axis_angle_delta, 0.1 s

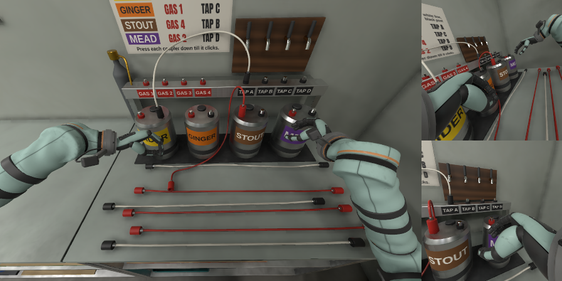R 556 -255 221, 60 46 -66, 73 -64 22, 34, tips 13 16 105, 17 63 106, 3 63 105. L 500 129 188, -12 -60 -79, -75 58 -32, 0, tips 12 -47 96, 17 -39 98, 4 -39 95. Base. Head 0 32. Camera 215 -19 531, 70 1 -71, 0 -100 -1

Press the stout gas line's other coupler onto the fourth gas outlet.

right position: -0.3 -0.8 -0.3; rotation: -0.78 0.48 0.40 2.8; thumb: 0.0 -0.1 0.0; index: 0.0 0.0 0.0; middle: 0.0 0.0 0.0
left position: -0.3 0.2 -0.9; rotation: 0.55 -0.08 -0.83 5.5; gripper: 3.2; thumb: 0.1 3.1 0.8; index: 0.1 -2.3 0.8; middle: -0.1 -2.3 1.0
base: 0.0 0.0 0.0
